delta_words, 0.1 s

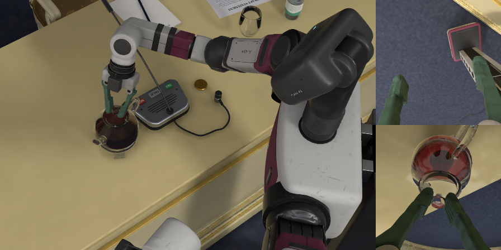R -125 1369 937, -13 94 -32, 92 0 -39, 18. L 19 1079 354, 0 100 0, 14 0 99, 100. Camera 1553, 4 84 55, 100 -5 0

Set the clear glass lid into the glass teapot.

R down 4 tipaway 0 close 18 L right 0
